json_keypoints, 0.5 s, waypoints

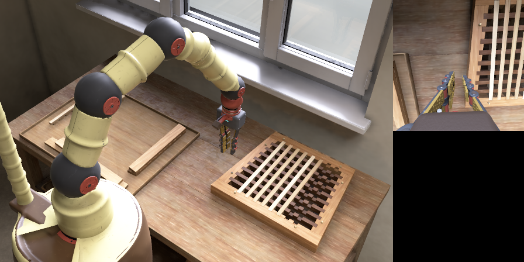R 627 -110 109, 0 -1 -100, -2 -100 1, 20. Base. Camera -485 -761 1388, 59 43 -68, 58 -81 0
{"arm": {"points": [627.5, -108.3, 228.6, 627.6, -89.4, 108.4, 626.6, -129.8, 108.9]}, "base": [0.0, 0.0, 0.000]}

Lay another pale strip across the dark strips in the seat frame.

{"arm": {"points": [601.5, 74.8, 232.5, 601.4, 94.4, 112.4, 600.4, 54.1, 112.6]}, "base": [0.0, -0.1, 0.000]}
